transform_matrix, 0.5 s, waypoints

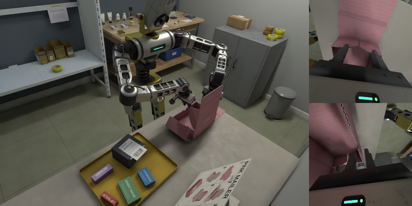R 382 15 949, -4 44 -90, -100 -7 1, 25. L 462 119 935, 1 -15 -99, 100 5 0, 70. Base. Camera 927 -754 1684, -58 53 -62, 65 76 4
right matrix: 0.057 -0.998 -0.040 0.382 -0.896 -0.069 0.438 0.015 -0.440 0.011 -0.898 0.949; gripper: 0.025
left matrix: -0.044 0.999 0.011 0.462 0.988 0.046 -0.146 0.119 -0.146 0.004 -0.989 0.935; gripper: 0.070
base: 0.000 0.000 0.000

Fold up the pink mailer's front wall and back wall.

right matrix: 0.525 -0.848 0.075 0.355 -0.764 -0.431 0.480 -0.093 -0.374 -0.309 -0.874 0.972; gripper: 0.029
left matrix: -0.048 0.999 -0.012 0.460 0.990 0.046 -0.137 0.120 -0.136 -0.018 -0.991 0.924; gripper: 0.069
